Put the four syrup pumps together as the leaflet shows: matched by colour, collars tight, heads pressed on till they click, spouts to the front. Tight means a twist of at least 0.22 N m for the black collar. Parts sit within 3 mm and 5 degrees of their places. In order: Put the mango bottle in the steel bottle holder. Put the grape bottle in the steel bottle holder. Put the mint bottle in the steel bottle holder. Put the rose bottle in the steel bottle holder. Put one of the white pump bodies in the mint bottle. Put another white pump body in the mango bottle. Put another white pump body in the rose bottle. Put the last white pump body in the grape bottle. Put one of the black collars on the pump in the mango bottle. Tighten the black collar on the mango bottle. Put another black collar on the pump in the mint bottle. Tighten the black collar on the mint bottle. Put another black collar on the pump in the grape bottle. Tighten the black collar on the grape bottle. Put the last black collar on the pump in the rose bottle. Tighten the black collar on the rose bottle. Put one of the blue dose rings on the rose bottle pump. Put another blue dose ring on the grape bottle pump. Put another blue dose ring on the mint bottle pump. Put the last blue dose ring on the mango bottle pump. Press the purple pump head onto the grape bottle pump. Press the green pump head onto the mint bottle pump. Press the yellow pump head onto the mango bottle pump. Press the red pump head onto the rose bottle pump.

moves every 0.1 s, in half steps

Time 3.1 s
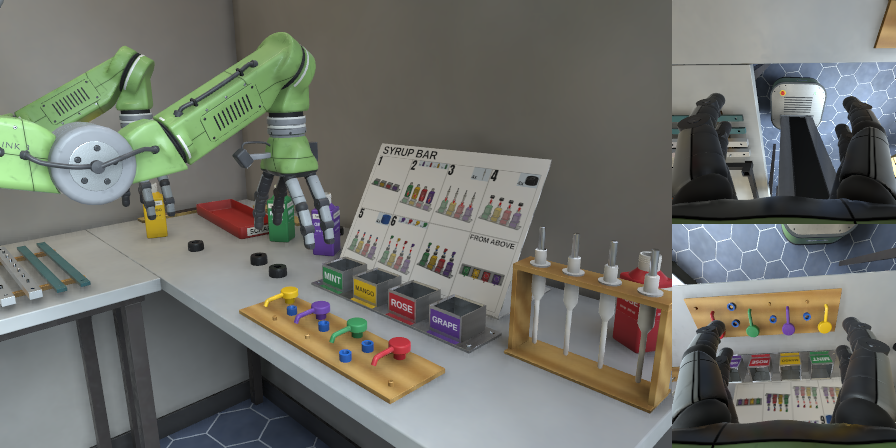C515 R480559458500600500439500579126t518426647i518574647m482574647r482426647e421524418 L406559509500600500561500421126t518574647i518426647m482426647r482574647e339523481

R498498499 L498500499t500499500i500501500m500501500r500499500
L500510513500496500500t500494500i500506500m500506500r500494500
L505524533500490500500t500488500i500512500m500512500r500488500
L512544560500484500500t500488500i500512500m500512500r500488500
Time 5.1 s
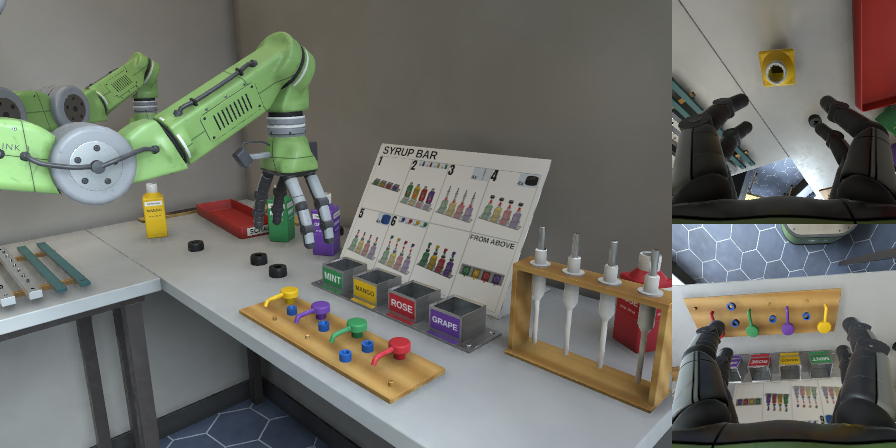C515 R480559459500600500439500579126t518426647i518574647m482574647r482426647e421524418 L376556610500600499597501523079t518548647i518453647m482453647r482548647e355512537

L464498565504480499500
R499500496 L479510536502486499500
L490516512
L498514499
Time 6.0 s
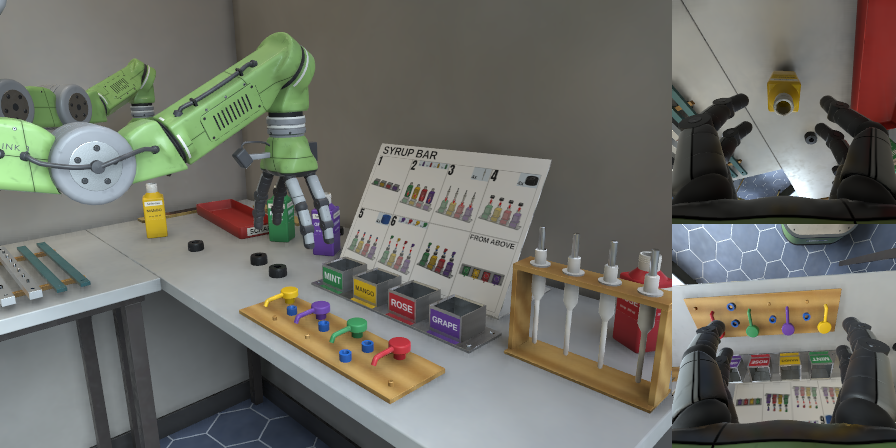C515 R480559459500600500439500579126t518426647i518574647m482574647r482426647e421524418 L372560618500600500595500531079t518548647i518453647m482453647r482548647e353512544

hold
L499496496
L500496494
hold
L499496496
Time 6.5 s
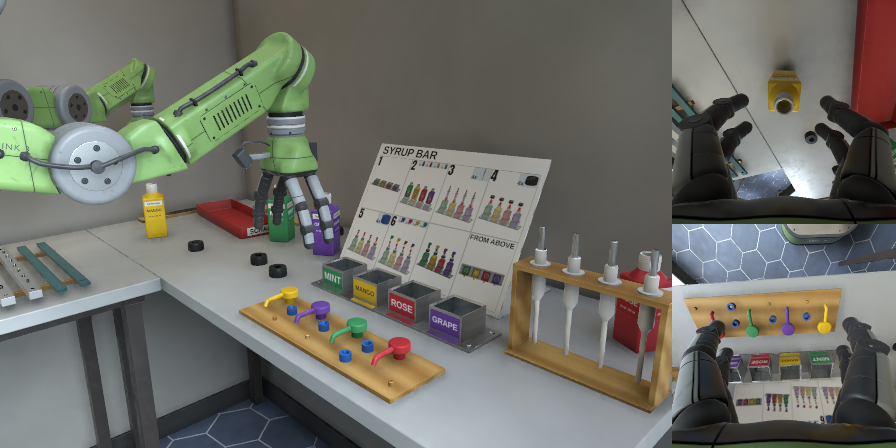C515 R480559458500600500439500579126t518426647i518574647m482574647r482426647e421524418 L372559617500600500595500531079t518548647i518453647m482453647r482548647e353512543

hold
hold
L499512496
L500534494
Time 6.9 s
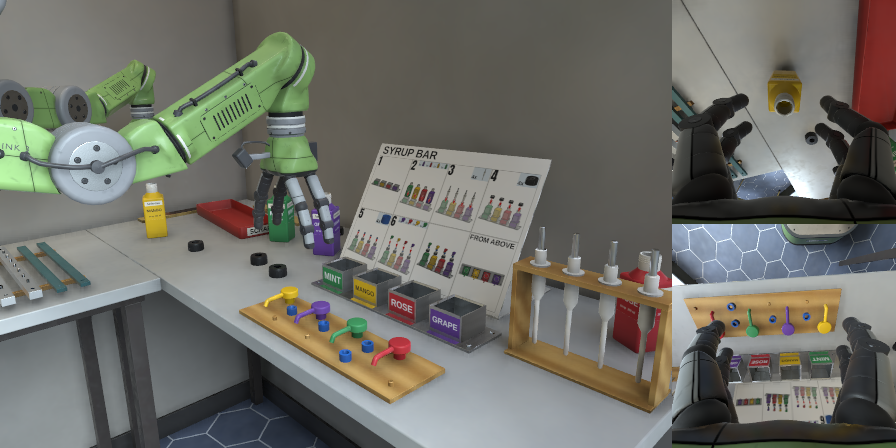C515 R480559458500600500439500579126t518426647i518574647m482574647r482426647e421524418 L372561617500600500595500531079t518548647i518453647m482453647r482548647e353512543

L502558492500498500500
L502576494
L501572496
L499558498
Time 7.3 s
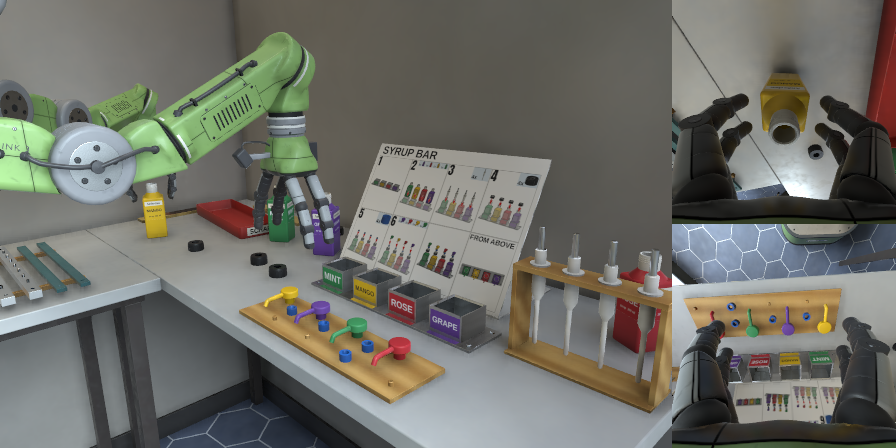C515 R480559459500600500439500579126t518426647i518574647m482574647r482426647e421524418 L373577617500600500595500531079t518548647i518453647m482453647r482548647e353519542

L499534498
L499512496
hold
hold
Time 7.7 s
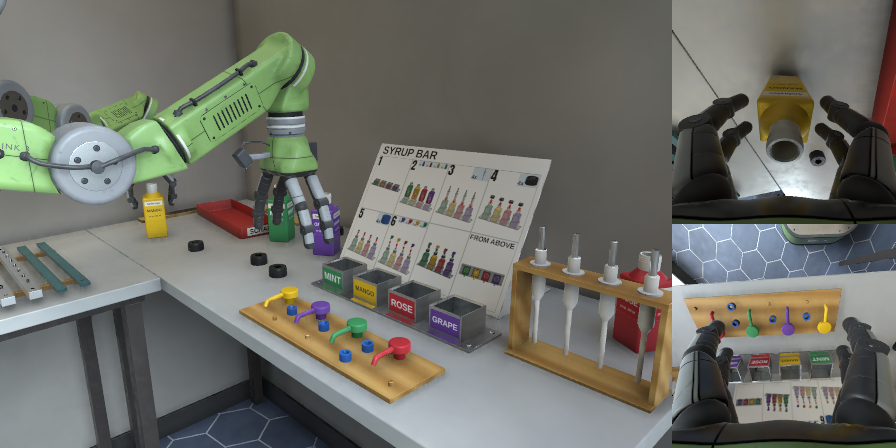C515 R480559458500600500439500579126t518426647i518574647m482574647r482426647e421524418 L373580616500600500595500531079t518548647i518453647m482453647r482548647e353521541

R503498497
R515488498500504500500 Lt500494500i500506500m500506500r500494500
R530474498500506500500e526472512 L499500498t500489500i500512500m500512500r500488500
R550458500500506500500 L501502498t500489500
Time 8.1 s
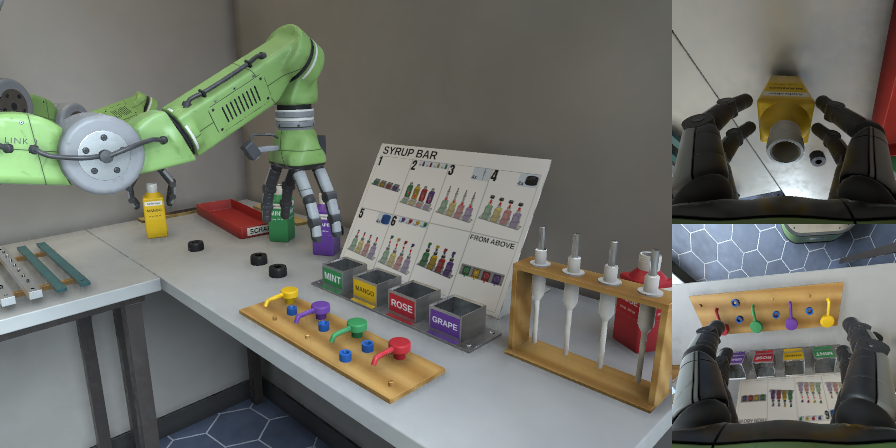C515 R484556458500600500441500581126t518426647i518574647m482574647r482426647e424521419 L372580616500600500595500532069t518543647i518457647m482457647r482543647e353521541

R569446499e555440520 Lt500490500i500512500m500512500r500488500e501498502
R576438495501510498500 Lt500496499i500506499m500506499r500494499
R578428490501516498500 Lt500486497i500520496m500520496r500480496
R569428485502514499500 L499486496t500476492i500534488m500534488r500466488
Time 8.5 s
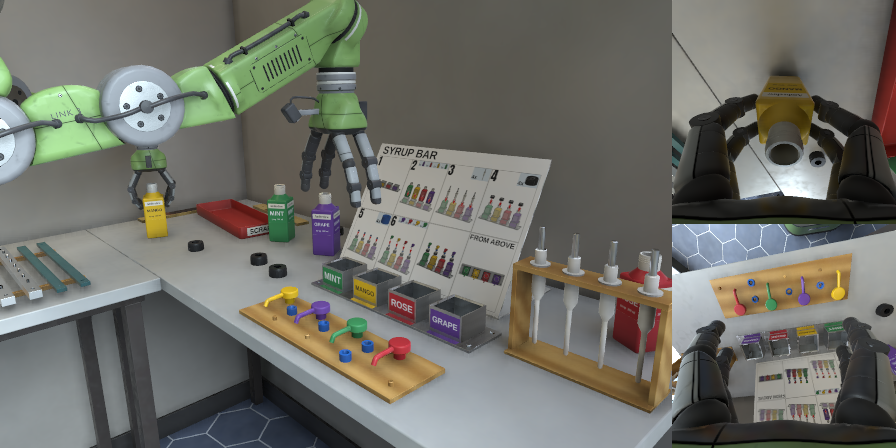C515 R502541458499600499449500586126t518426647i518574647m482574647r482426647e436507423 L373581617500600500595500532051t518534646i518467646m482467646r482534646e353521541

R560430480502510499500 L500468492500502500500t500470489i500542483m500542483r500458483
R543444481501508498500 L514466473500506500500t500472491i500539485m500539485r500461485
R529458486 L531468453500512500500t500475492i500536487m500537487r500464487
R513478491 L548472429500518500500t500477493i500534488m500535488r500466488
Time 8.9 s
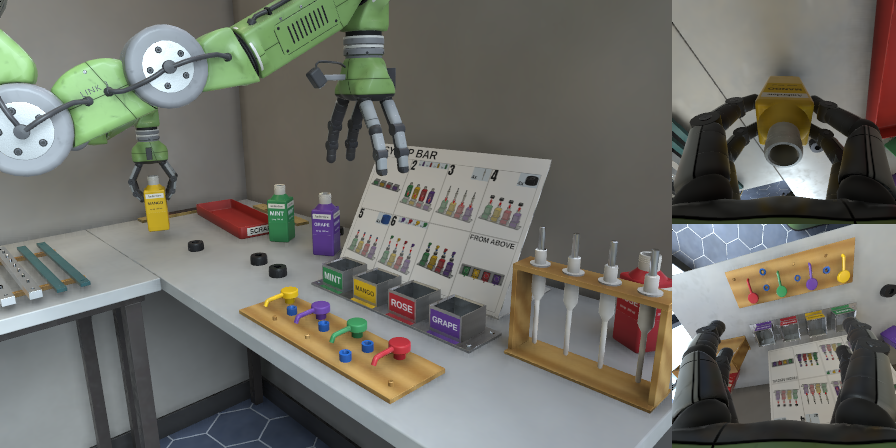C515 R510531455500600500453500588126t518426647i518574647m482574647r482426647e445496424 L377574610500600501597500525049t518533646i518467646m482467646r482533646e354522537

R504492495 L561472412500524500500t500478494i500533489m500533489r500468489
L569474401498528501500t500479494i500532490m500532490r500469490
L569474399498530501500i500531490m500531490
L570476397498532501500
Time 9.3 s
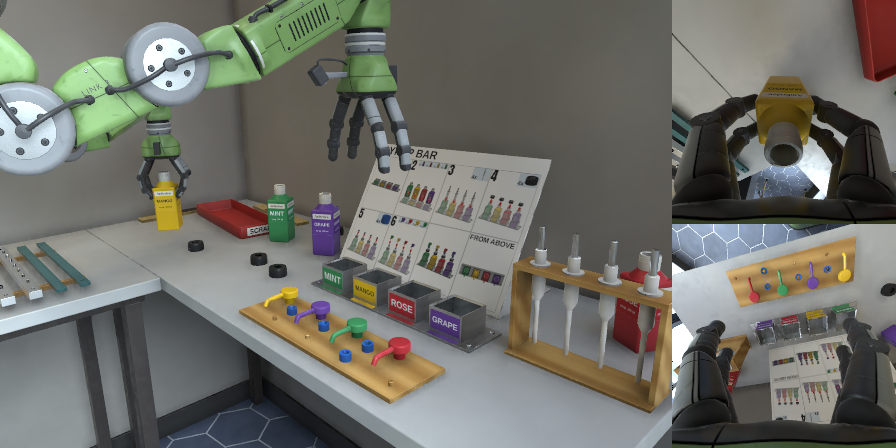C515 R511530455500600500453500588126t518426647i518574647m482574647r482426647e445496424 L390569592500600501600500507049t518533646i518467646m482467646r482533646e358526523

L569476399498536499500
L569476399496540499500t500480495r500470491
L569476401496542501500
L569476399498542501500
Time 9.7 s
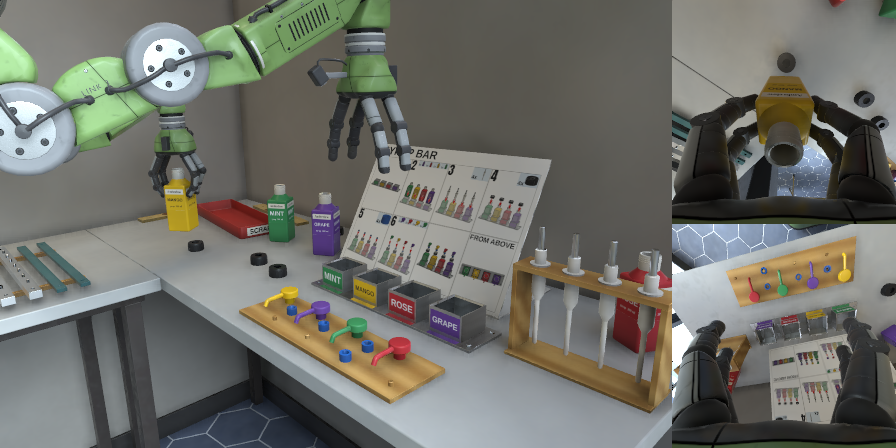C515 R511530455500600500452500588126t518426647i518574647m482574647r482426647e445496424 L407563568500600501597500475049t518533646i518467646m482467646r482533646e360525511

L569476399498540499500
L567476399498538499500i500530491m500530491
L567476399498538499500
L567478401498536499500
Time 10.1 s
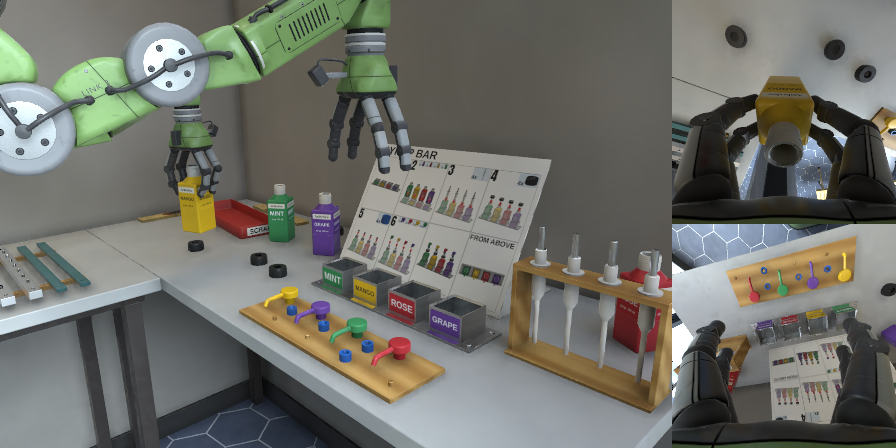C515 R511530455500600500452500588126t518426647i518574647m482574647r482426647e445496424 L422558546500600501586500448049t518533646i518467646m482467646r482533646e363521501

L562478410498530499500r500471491
L548482429498522499500
L532488449498516499500
L516492473498510499500
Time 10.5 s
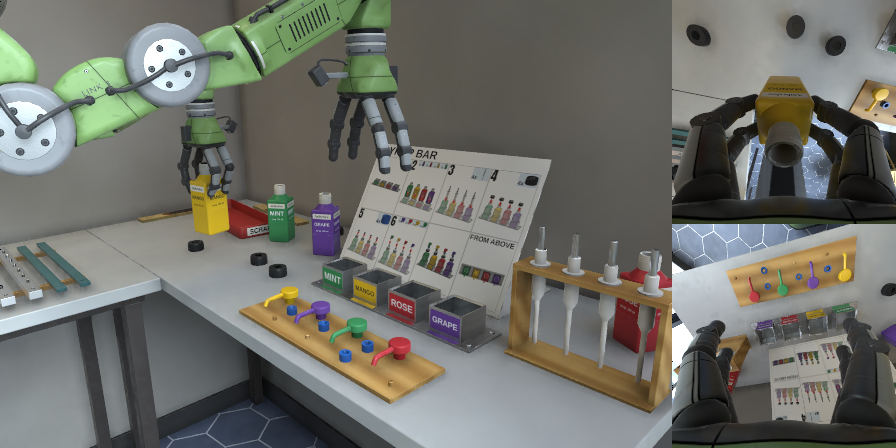C515 R511530455500600500452500588126t518426647i518574647m482574647r482426647e445496424 L431555532500600501577500436049t518533646i518467646m482467646r482533646e367518497

hold
hold
hold
hold
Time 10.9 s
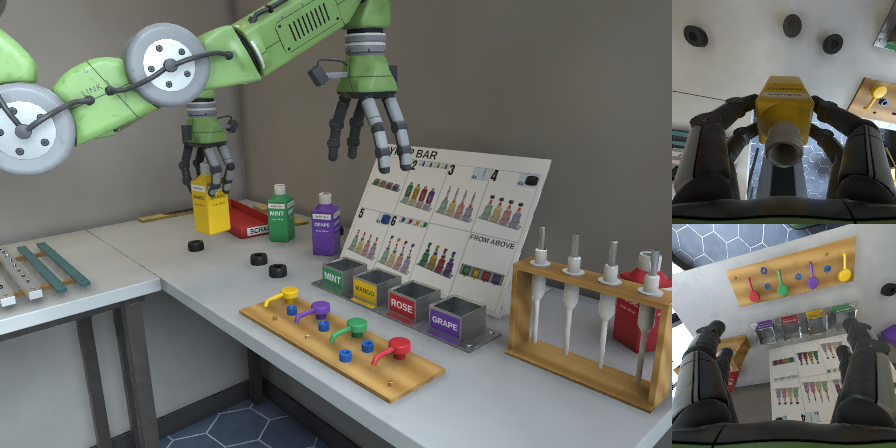C515 R511530455500600500452500588126t518426647i518574647m482574647r482426647e445496424 L432555532500600500576500435049t518533646i518467646m482467646r482533646e367518497

hold
R496498499 L498500501
R494498498
hold
R496498499
hold
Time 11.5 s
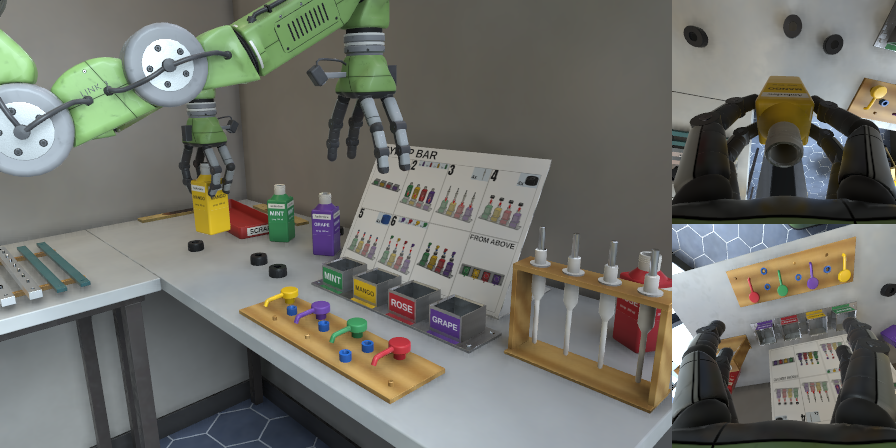C515 R510530455500600500452500588126t518426647i518574647m482574647r482426647e445496424 L432555532500600500576500435049t518533646i518467646m482467646r482533646e368518497

hold
B503495500
B509487501
B516478502
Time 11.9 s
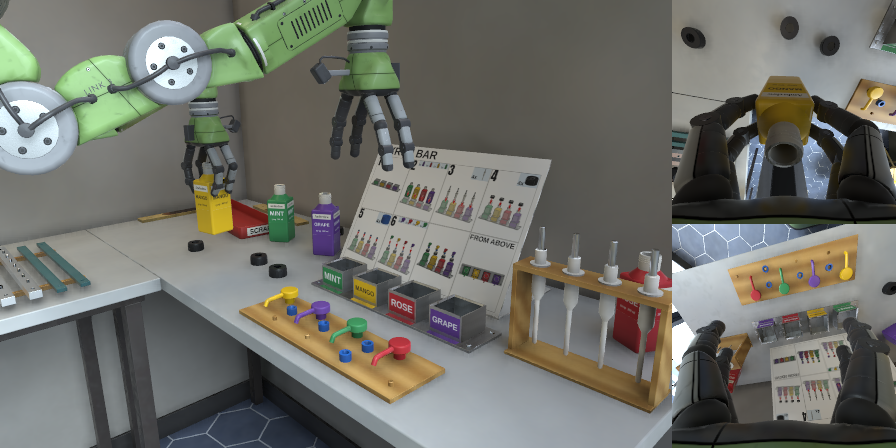C515 R513529454501600500452501588126t518426647i518574647m482574647r482426647e448496423 L434555531501600500576499435049t518533646i518467646m482467646r482533646e370518496

B522470503
B527462503
B531456503
B534451503
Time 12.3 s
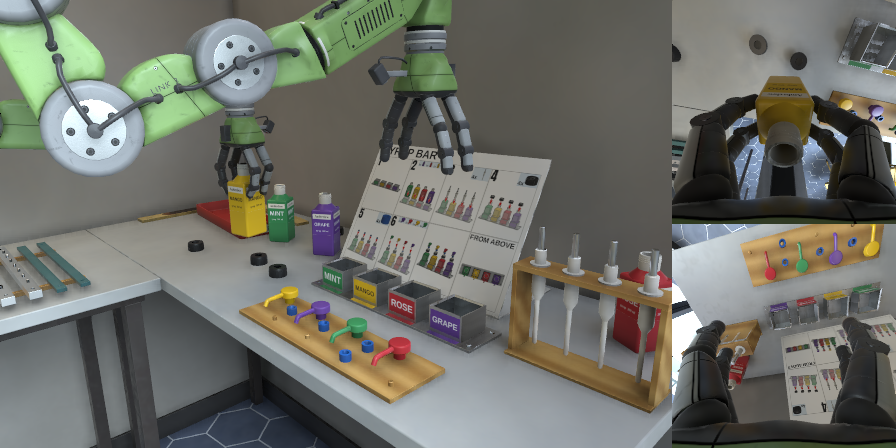C515 R535531449500600500452500587126t518426647i518574647m482574647r482426647e467496418 L455555526500600500577500436049t518533646i518467646m482467646r482533646e388518491

B536447504
B538446505
B538446504
B537447504
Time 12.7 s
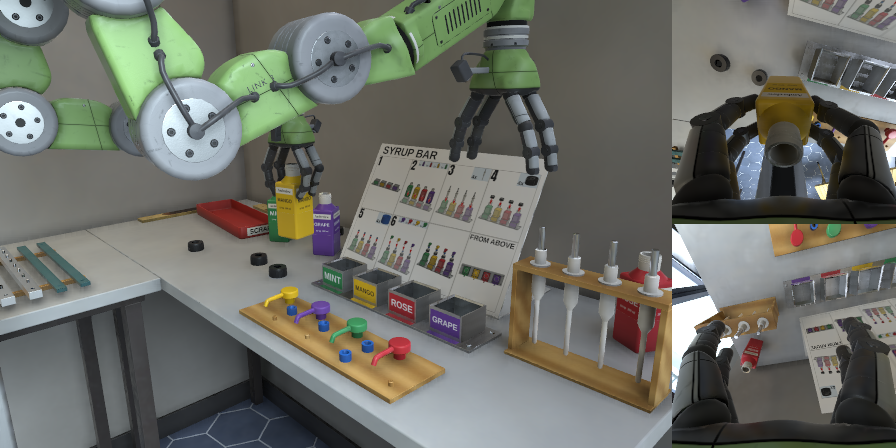C515 R562530442500600500450500587126t518426647i518574647m482574647r482426647e493496411 L481555518500600500578500437049t518533646i518467646m482467646r482533646e414518482

B535450504
B532455504
B527461503
B522469502
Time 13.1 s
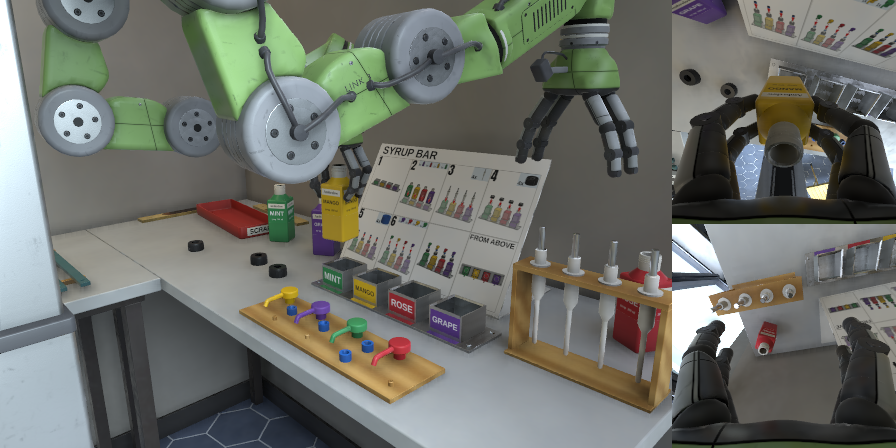C515 R584531437500600500449500586126t518426647i518574647m482574647r482426647e517495405 L503555512500600500578500438049t518533646i518467646m482467646r482533646e437518475

B517477502
B511485501
hold
hold
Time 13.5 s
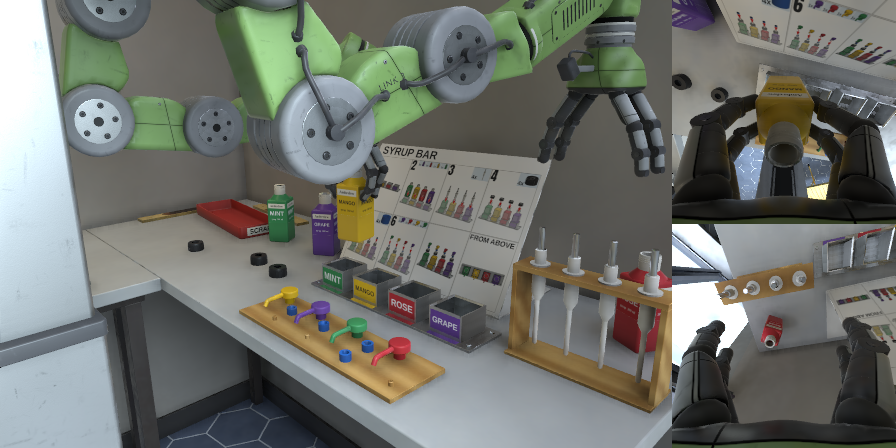C515 R590531436500600500449500586126t518426647i518574647m482574647r482426647e525495403 L508555511500600500579500438049t518533646i518467646m482467646r482533646e445518473

hold
hold
L501500498
hold
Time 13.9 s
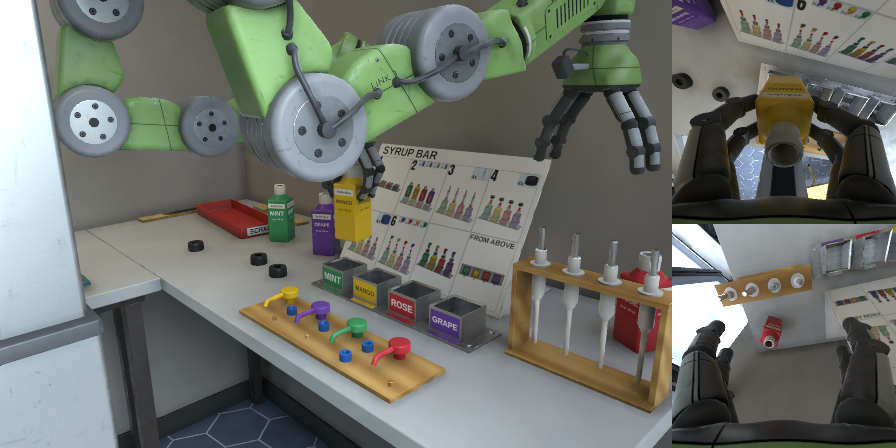C515 R589530437500600500449500586126t518426647i518574647m482574647r482426647e525496403 L507555511500600500579500438049t518533646i518467646m482467646r482533646e445518473

hold
hold
hold
hold
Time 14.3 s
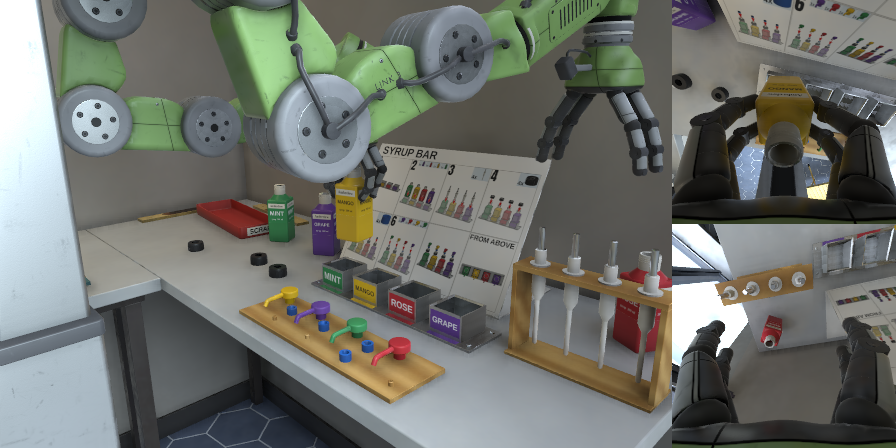C515 R589530436500600500449500586126t518426647i518574647m482574647r482426647e525496403 L508555511500600500579500438049t518533646i518467646m482467646r482533646e445518473

L506504479500506500500
L519510456500514500500e506502485
L532516432500522500500e509500478
L538520421500524500500e510502474
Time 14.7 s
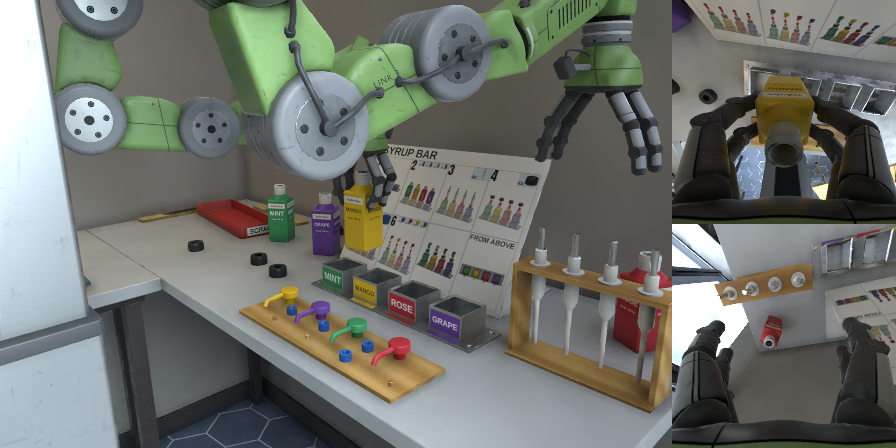C515 R589530437500600500449500586126t518426647i518574647m482574647r482426647e525495403 L513558500500600500570500429049t518533646i518467646m482467646r482533646e446518470

L531526430500520500500e511510478
L520526452501516498500e506512485
L509520476e502512492
L500516492
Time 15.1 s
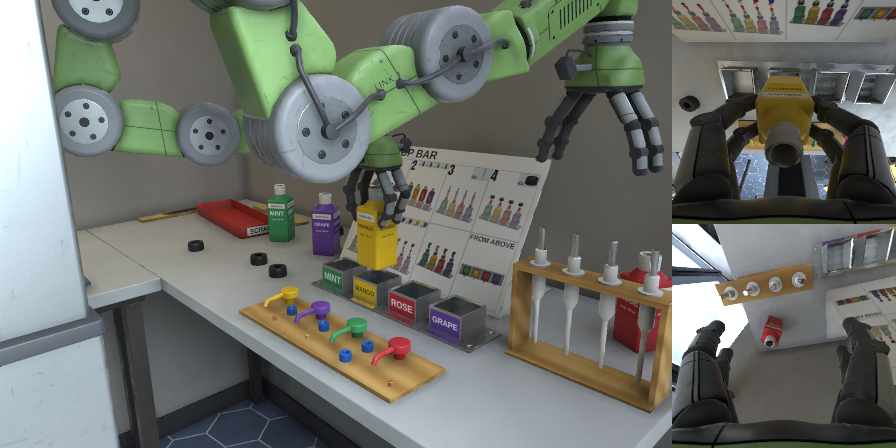C515 R589530436500600500449500586126t518426647i518574647m482574647r482426647e525496403 L517563491500600501564501423049t518533646i518467646m482467646r482533646e447520466

L496512501498500499500
L496506501
hold
hold
hold
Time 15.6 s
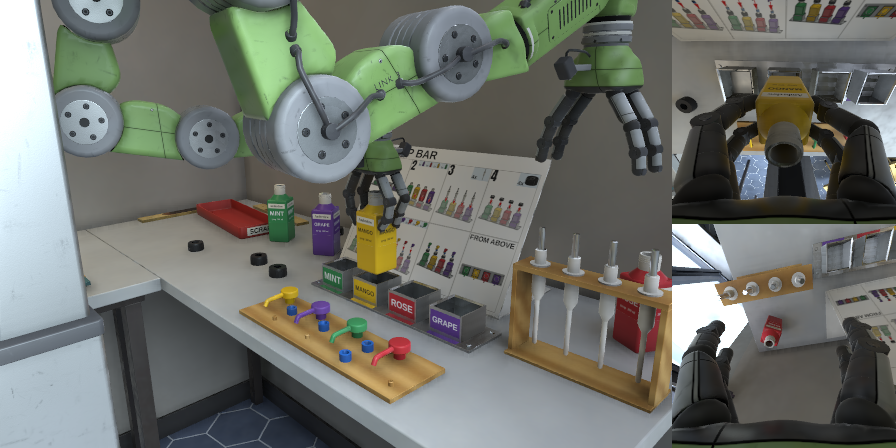C515 R589530436500600500449500586126t518426647i518574647m482574647r482426647e525496403 L517565491500600500563500423049t518533646i518467646m482467646r482533646e446522466

L500514500
L499530502
L499538502
L498542499
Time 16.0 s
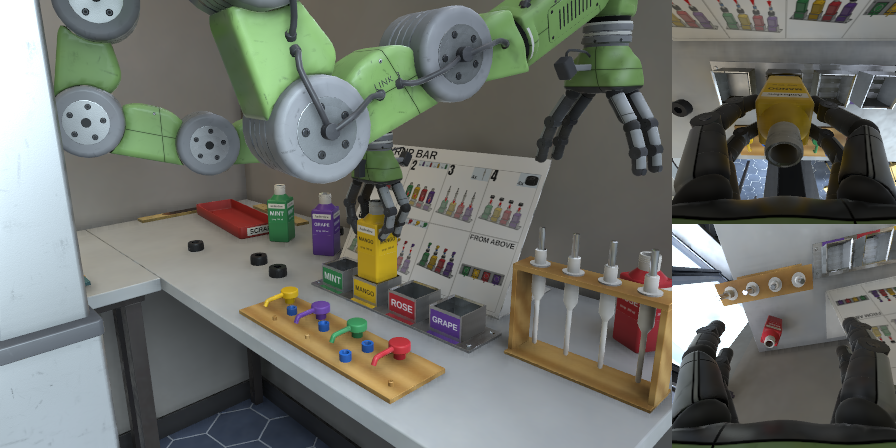C515 R589530436500600500449500586126t518426647i518574647m482574647r482426647e525496403 L518570492500600500564500423049t518533646i518467646m482467646r482533646e446525467

L498548499
L498546499
L496528499
L496510499
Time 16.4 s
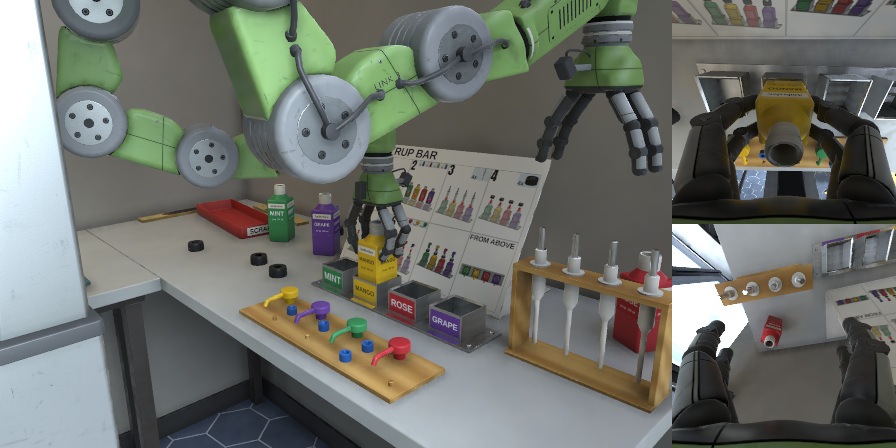C515 R589530436500600500449500586126t518426647i518574647m482574647r482426647e525496403 L518579491500600500564500423049t518533646i518467646m482467646r482533646e446529466

L498500499501500498500
hold
Lt500485497i500523494m500523494r500477494
Lt500495499i500508499m500508499r500492499
L498496499t500501500i500499500m500499500r500501500
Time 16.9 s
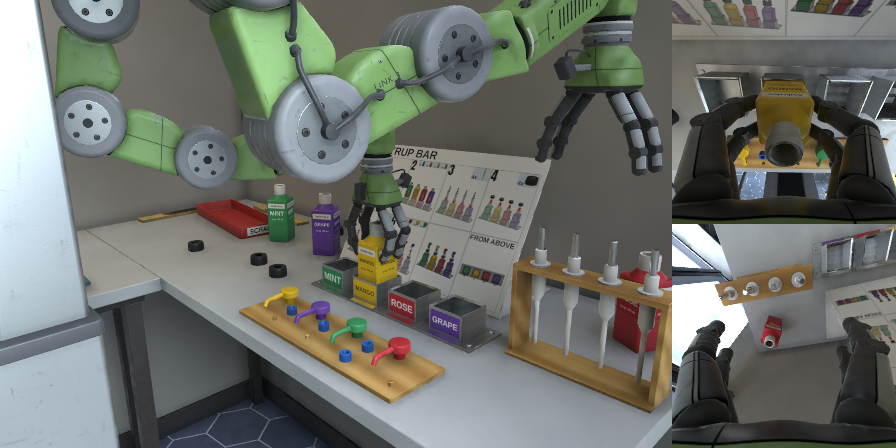C515 R589530436500600500449500586126t518426647i518574647m482574647r482426647e525496403 L518580491500600500564500423051t518534646i518467646m482466646r482534646e445530466

Lt500501500i500499500m500499500r500501500
Lt500502500i500499500m500498500r500501500
Lt500502500i500498500m500498500r500502500
Lt500505500i500494500m500494500r500505500
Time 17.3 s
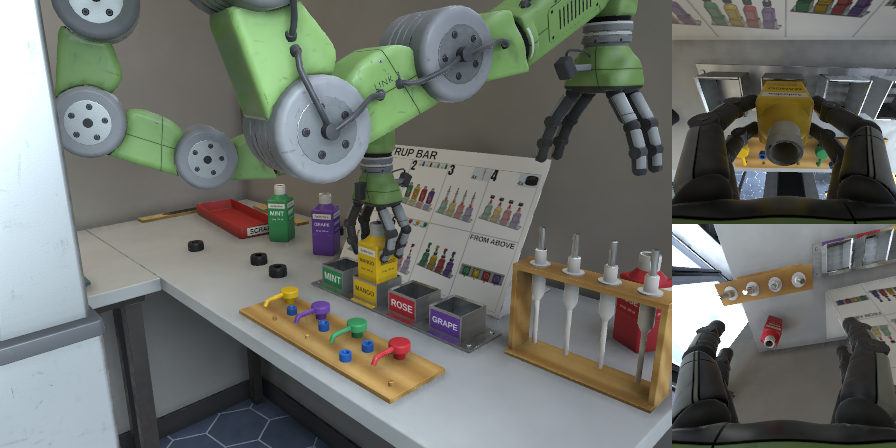C515 R589530436500600500449500586126t518426647i518574647m482574647r482426647e525496403 L518579491500600500564500423056t518536646i518464646m482464646r482536646e445530466

Lt500509500i500490500m500491500r500510500
hold
Lr500506500
Li500498500r500502500
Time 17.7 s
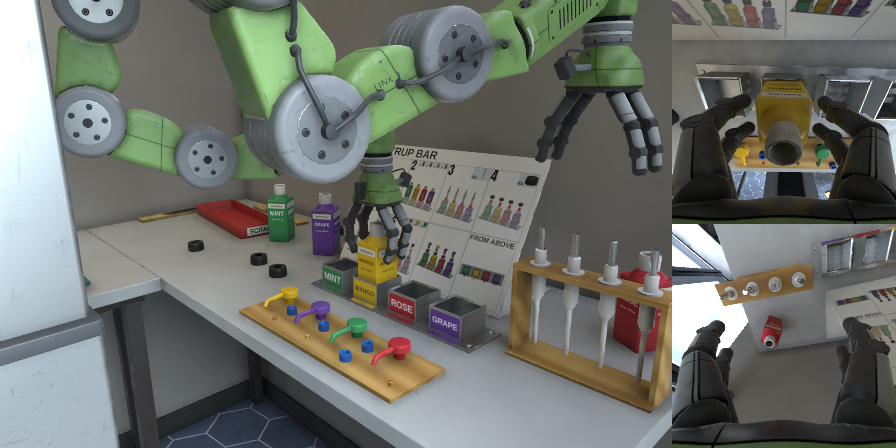C515 R589530436500600500449500586126t518426647i518574647m482574647r482426647e525496403 L518579491500600500564500423073t518545646i518455646m482456646r482545646e445530466

L496494501t500502500i500498500m500497500r500502500
L496472499t500503500i500497500m500496500r500503500
L498448499
L498432499
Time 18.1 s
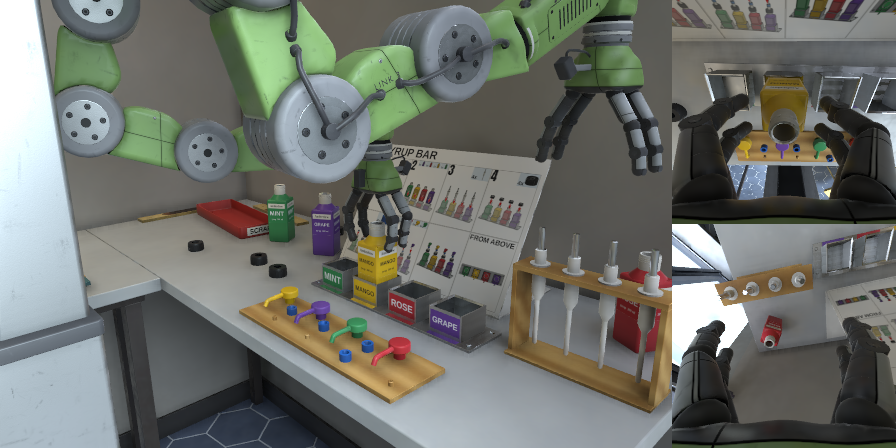C515 R589530436500600500449500586126t518426647i518574647m482574647r482426647e525496403 L518572491501600500564500423078t518547646i518453647m482452646r482547646e446527466

L497428503500498500500
L491440522499494502500
L483456545499492502500
L474462574500490500500
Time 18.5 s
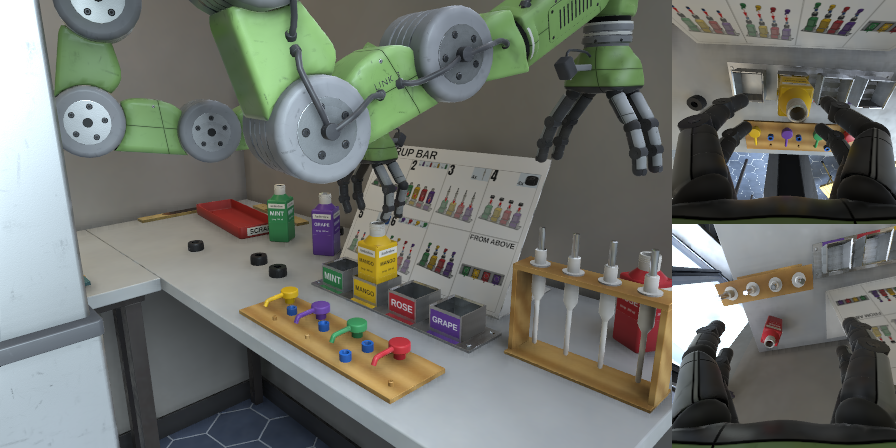C515 R589530436500600500449500586126t518426647i518574647m482574647r482426647e525496403 L515560498500600500567500426079t518548646i518453646m482452646r482547646e447519468

L466466601500486500500
L460472613500482500500
L457478617500478500500
L457484619502476501500
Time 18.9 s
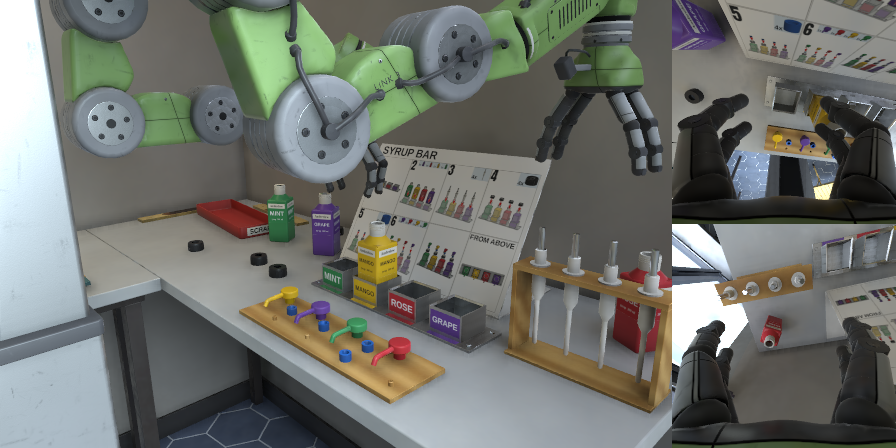C515 R589530437500600500449500586126t518426647i518574647m482574647r482426647e525496403 L508554523501600499577499436079t518548646i518453646m482452646r482547646e447514478

L457488619502474501500e508476559
L457494617502472501500e509478563
L457496617502472501500
L458502615502472501500
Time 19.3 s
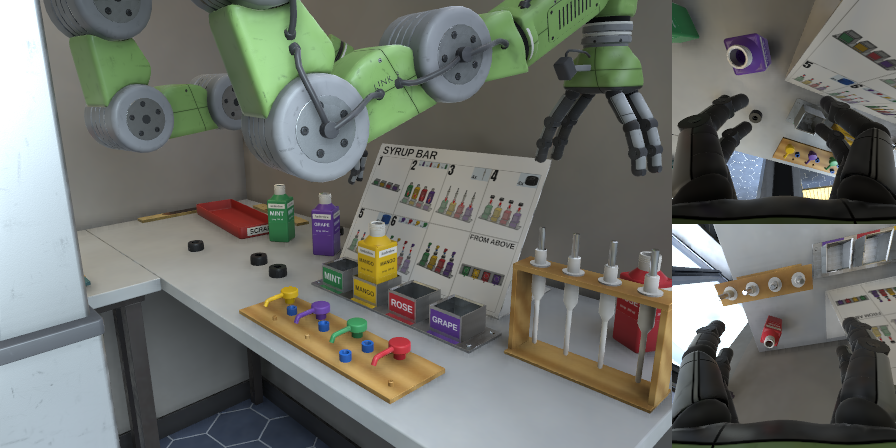C515 R589530436500600500449500586126t518426647i518574647m482574647r482426647e525496403 L499553549500600499589500454079t518548646i518453646m482452646r482547646e449509491

L462504610502474499500
L471512585504480499500
L479518558504486499500
L488522528502492499500
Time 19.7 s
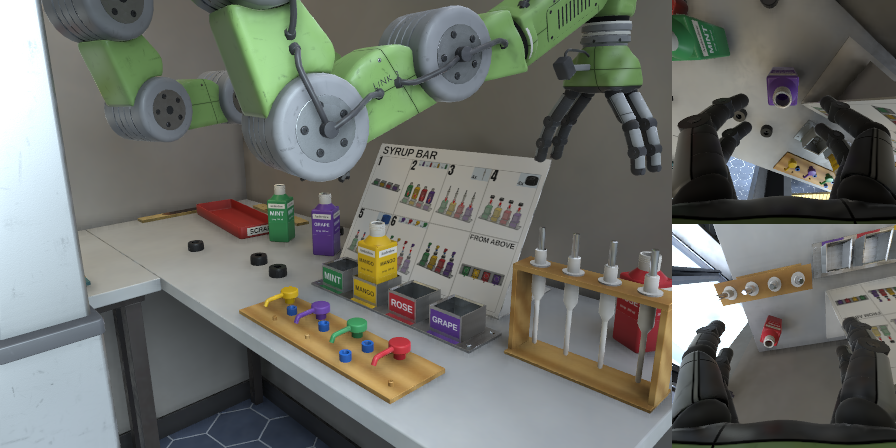C515 R589530437500600500449500586126t518426647i518574647m482574647r482426647e525496403 L493557566500600499594500466079t518548646i518453646m482452646r482547646e449508504

L496520505
L501512496
L501506496
hold
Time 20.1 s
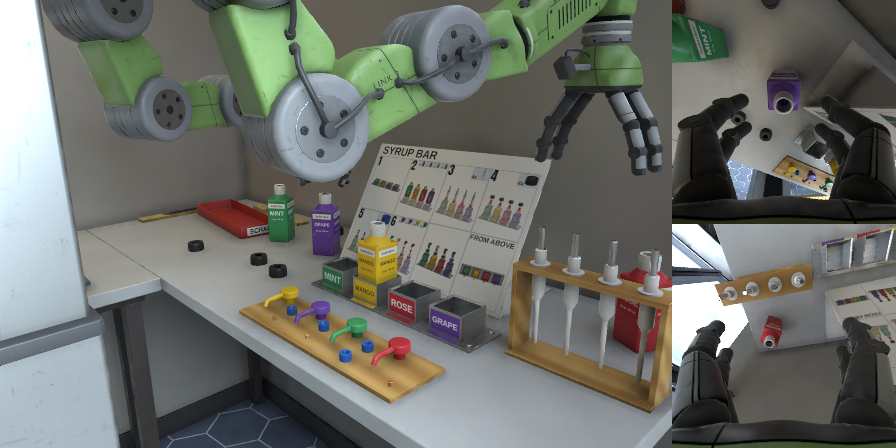C515 R589530436500600500449500586126t518426647i518574647m482574647r482426647e525496403 L493559566500600500594499467079t518548646i518453646m482452646r482547646e449510504

hold
hold
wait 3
L499498496
hold
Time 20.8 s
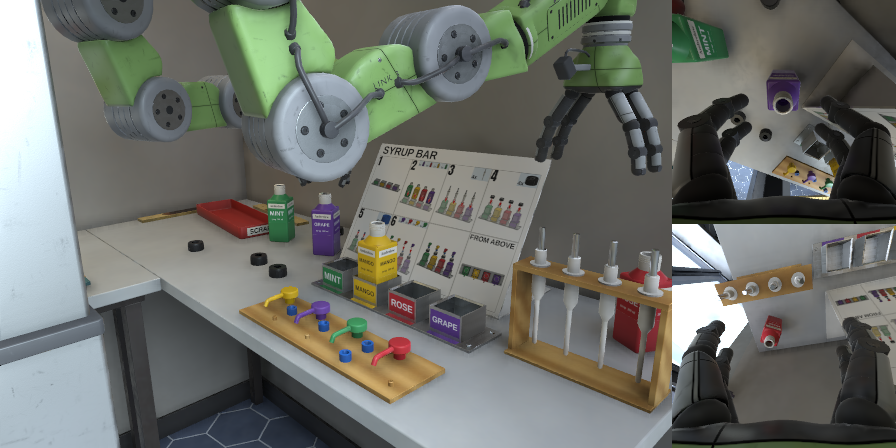C515 R589530437500600500449500586126t518426647i518574647m482574647r482426647e525496403 L493559566501600500594499467079t518548646i518453646m482452646r482547646e449510504

hold
hold
L497522497500502500500
L497546497
L497568497500502500500
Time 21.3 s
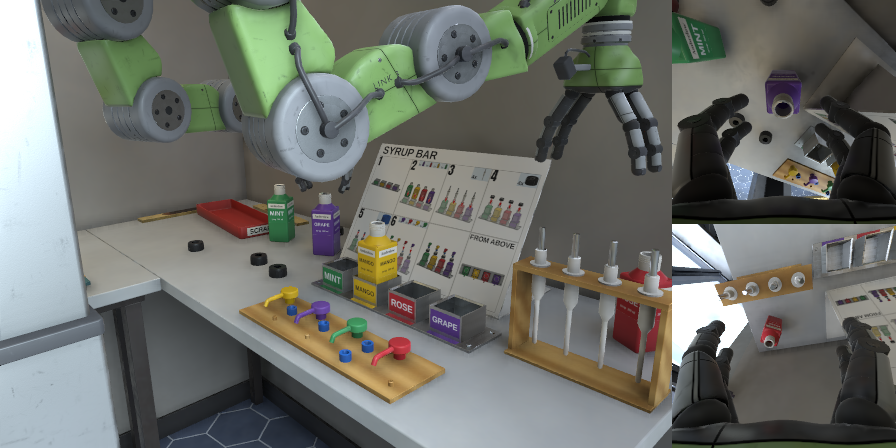C515 R589530437500600500449500586126t518426647i518574647m482574647r482426647e525496403 L493564566500600500594500466079t518548646i518453646m482452646r482547646e449513503

L497578497
L497570497
L499550498502500501500
L499526498
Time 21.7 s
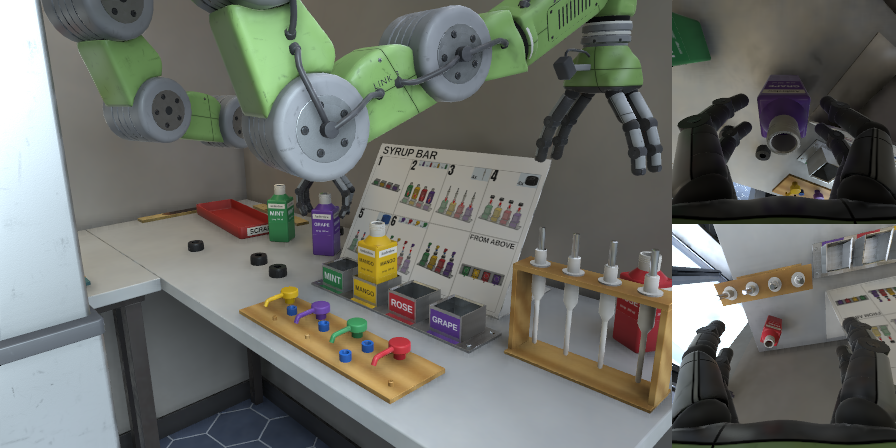C515 R589530437500600500449500586126t518426647i518574647m482574647r482426647e525496403 L493579566499600500594500465079t518548646i518453646m482452646r482547646e448519503

hold
hold
hold
L498500499t500496500i500503500m500503500r500497500
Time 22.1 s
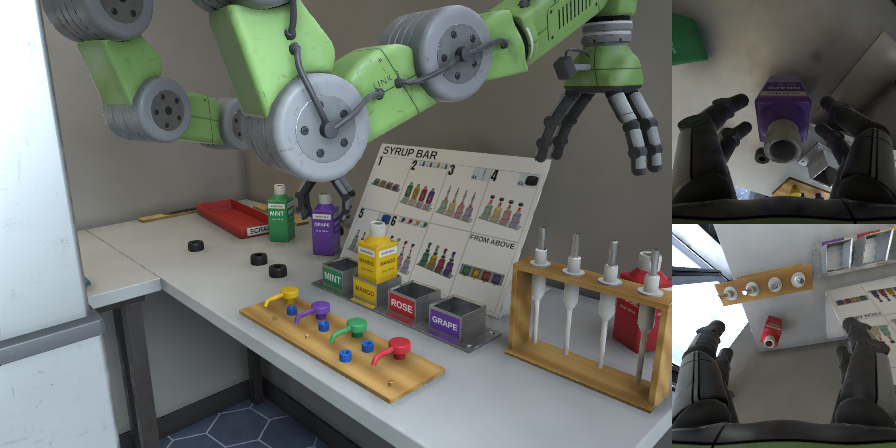C515 R589530437500600500449500586126t518426647i518574647m482574647r482426647e525496403 L493580566500600500594500465079t518548646i518453646m482452646r482547646e448520502

Lt500491500i500509500m500509500r500491500
L499500498t500487500i500512500m500512500r500488500
L499500498t500488500i500512500m500512500r500488500
L499502498t500498500i500504500m500504500r500496500
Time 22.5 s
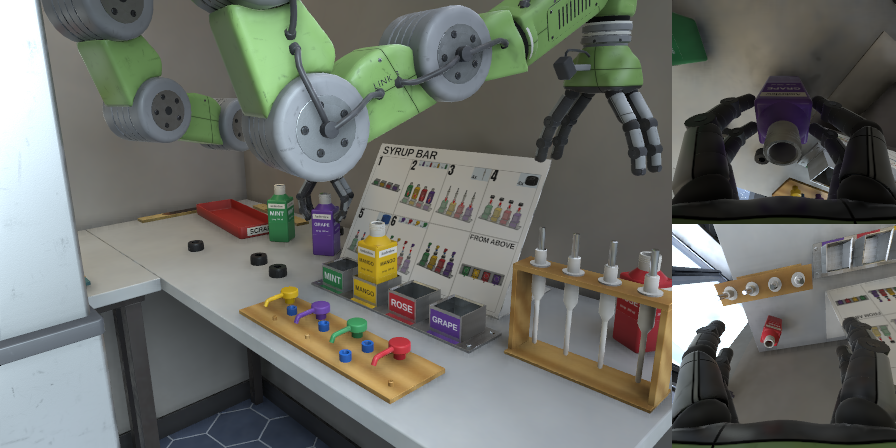C515 R589530437500600500449500586126t518426647i518574647m482574647r482426647e525496403 L493581566500600500594500465056t518536646i518463647m482462646r482537646e448520502

L498498499t500488498i500518497m500518497r500482497
L499480498t500500501i500500501m500504500r500496500
L499456498t500492499i500511498m500511498r500489498
L503426490500502500500t500481495i500527492m500526493r500473492
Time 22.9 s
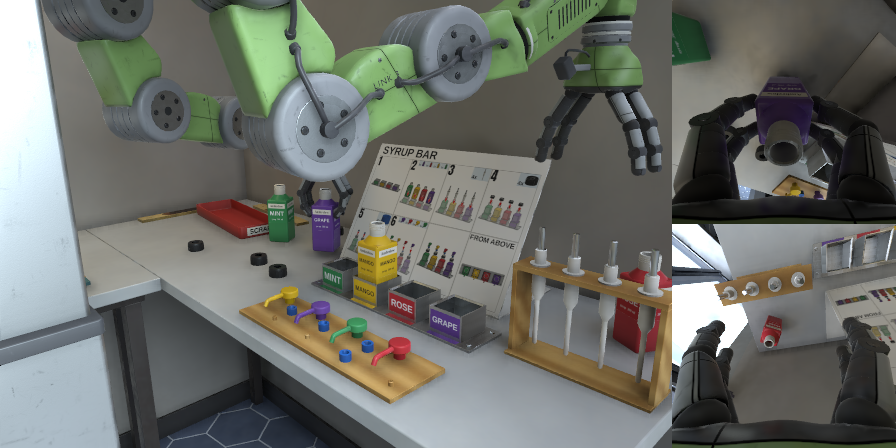C515 R589530437500600500449500586126t518426647i518574647m482574647r482426647e525496403 L493578566500600500594500465053t518534647i518465647m482466646r482534646e448519502

L508404481500504500500t500471490i500541484m500540485r500460485
L519400458500506500500t500474491i500537486m500537486r500463486
L530410432498510499500t500477493i500534489m500534489r500466489
L543436410498512501500t500479494i500531490m500531490r500469490
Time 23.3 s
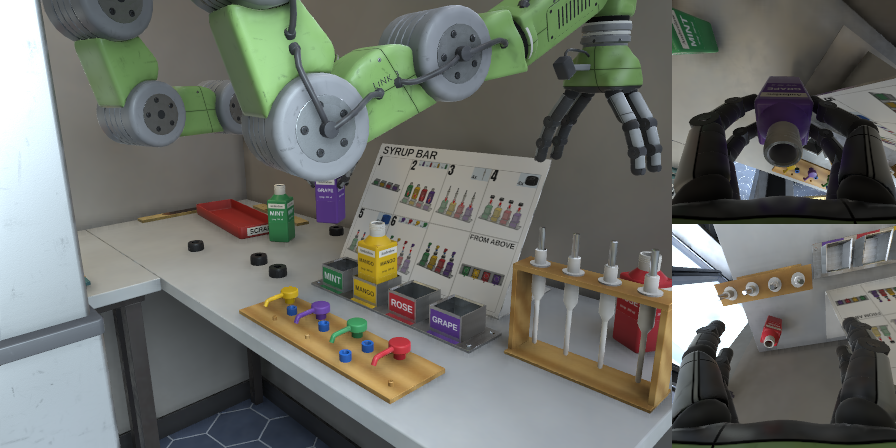C515 R589530437500600500449500586126t518426647i518574647m482574647r482426647e525495403 L497557557501600501592500461049t518532646i518467646m482467646r482532646e449511498

L551462396498514501500t500481494i500529491m500529491r500471491
L557482390499518502500t500482495i500528492m500528492r500473492
L562492389499520502500i500527492m500527492r500474492
L567496393498520501500t500482495
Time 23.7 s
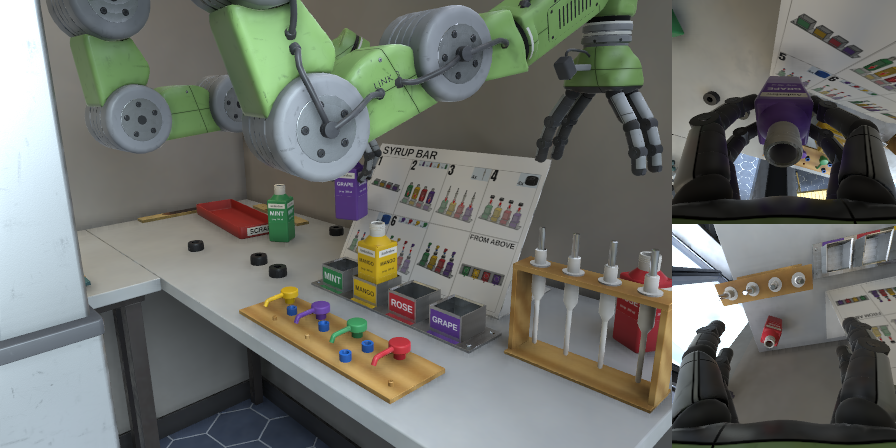C515 R589530436500600500449500586126t518426647i518574647m482574647r482426647e525495403 L509551535500600501586501450050t518532646i518466646m482467646r482533646e452510486

L570496396498522501500
L575496399498526499500
L576500404498526499500
L574502403498526499500
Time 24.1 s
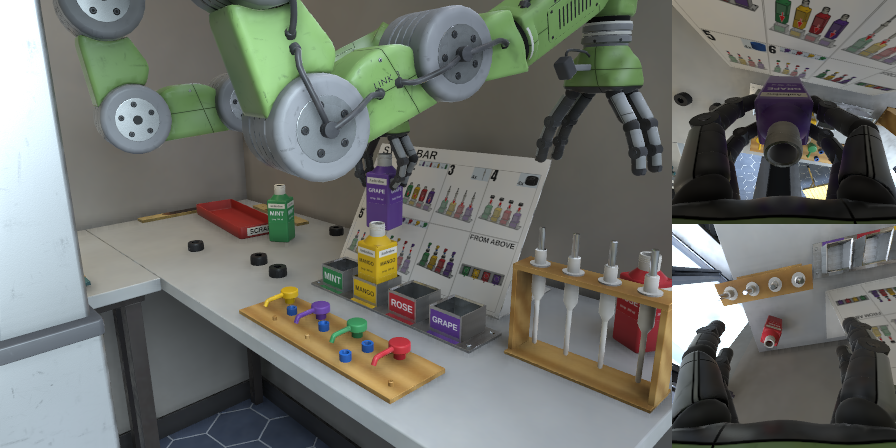C515 R589530436500600500449500586126t518426647i518574647m482574647r482426647e525496403 L526551513499600501576501435050t518532646i518466646m482467646r482533646e460509478

L572504398499524498500
L561508393499518498500
L551512390499514498500
L540516385499510498500
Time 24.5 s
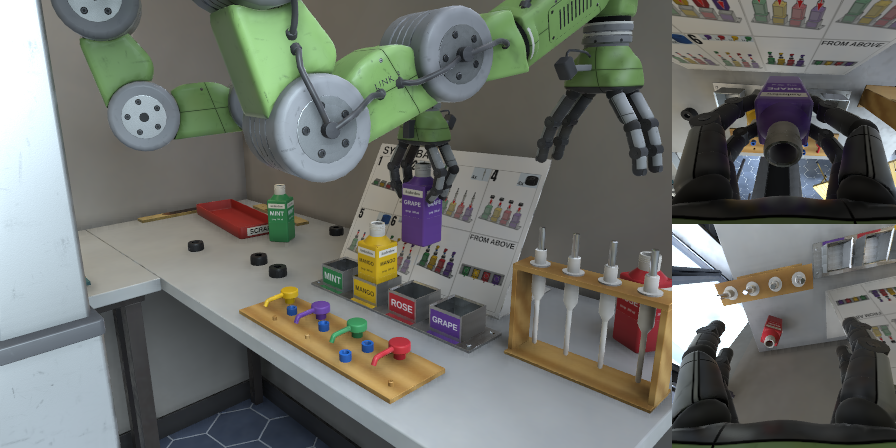C515 R589530436500600500449500586126t518426647i518574647m482574647r482426647e525496403 L540553490499600500565501424050t518532646i518466646m482467646r482533646e468509470

L530520384
L524524384500502500500
L518526389
L514528408
